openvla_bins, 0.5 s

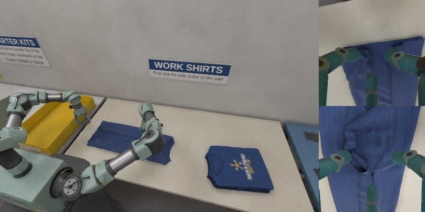R -69 199 1131, 5 75 66, -71 49 -51, 65, tips 0 -42 147, 35 20 147, -35 20 147. L -573 116 1261, 5 75 66, -10 -65 75, 41, tips 0 29 146, 25 -14 146, -25 -14 147. Base. Camera 1045, -4 -75 -66

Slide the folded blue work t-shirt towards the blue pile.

128 169 146 128 134 133 145 128 128 128 128 128 128 128 128 128 128 128 128 128 128 128 74 128 128 128 128 128 128 128 128 128 128 128 128
